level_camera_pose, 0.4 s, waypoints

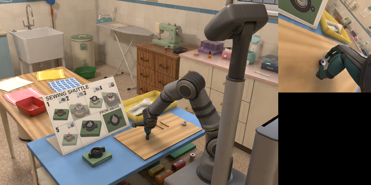R 49 818 1244, 0 100 0, 8 0 100, 18, tips 14 18 90, 14 61 91, 5 36 63. Base. Camera 833, 0 41 91, 100 0 0
R512705561500600500508500600018t500500500i500500500m500500500 B500500500

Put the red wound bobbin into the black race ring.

R512705561500600500508500600010t501505500i501495500m500500499
